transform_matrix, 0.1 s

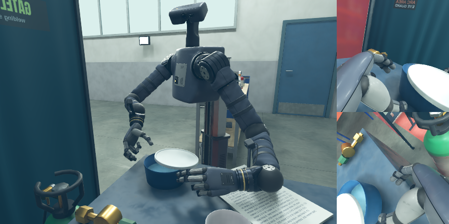R 407 245 1009, -30 88 -37, 86 8 -51, 70, tips 15 4 124, 23 89 125, 6 89 125, -10 40 66, -21 39 60. L 323 483 1001, 45 -77 -44, -86 -26 -43, 70, tips 15 -5 124, 23 -90 126, 6 -89 125, -10 -40 66, -21 -39 60. Camera 596 977 1356, -37 -89 -25, -92 39 -1
right matrix: 0.416 0.857 -0.305 0.407 0.469 0.085 0.879 0.245 0.779 -0.509 -0.367 1.009; gripper: 0.070; thumb: 0.015 0.004 0.124; index: 0.023 0.089 0.125; middle: 0.006 0.089 0.125; ring: -0.010 0.040 0.066; little: -0.021 0.039 0.060
left matrix: -0.218 -0.865 0.453 0.323 -0.576 -0.261 -0.774 0.483 0.788 -0.430 -0.442 1.001; gripper: 0.070; thumb: 0.015 -0.005 0.124; index: 0.023 -0.090 0.126; middle: 0.006 -0.089 0.125; ring: -0.010 -0.040 0.066; little: -0.021 -0.039 0.060

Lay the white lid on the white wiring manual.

right matrix: 0.378 0.847 -0.373 0.429 0.500 0.152 0.852 0.214 0.779 -0.509 -0.367 1.034
left matrix: -0.279 -0.819 0.502 0.301 -0.666 -0.211 -0.715 0.495 0.692 -0.534 -0.487 1.013; gripper: 0.050; thumb: 0.015 -0.018 0.124; index: 0.024 -0.080 0.126; middle: 0.006 -0.077 0.125
